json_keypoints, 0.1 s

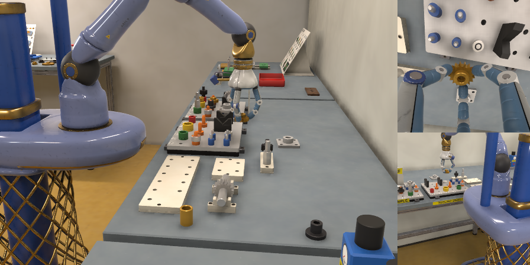R 528 139 91, 1 -1 -100, 32 95 0, 37, tips 0 -30 147, 22 12 146, -22 11 146. Base. Camera 578 -1182 446, -14 94 -30, 99 14 -1
{"arm": {"points": [527.5, 139.4, 211.5, 519.0, 111.8, 91.6, 537.3, 165.7, 91.4], "thumb": [0.0, -30.3, 146.7], "index": [21.8, 11.5, 145.6], "middle": [-21.5, 11.5, 145.7]}, "base": [0.0, 0.0, 0.000]}

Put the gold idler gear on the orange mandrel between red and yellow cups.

{"arm": {"points": [502.6, 159.7, 212.6, 496.3, 139.7, 92.6, 508.6, 180.0, 92.7], "thumb": [0.0, -11.9, 139.6], "index": [8.2, -2.6, 137.2], "middle": [-9.1, -0.4, 139.1]}, "base": [0.0, 0.1, 0.000]}
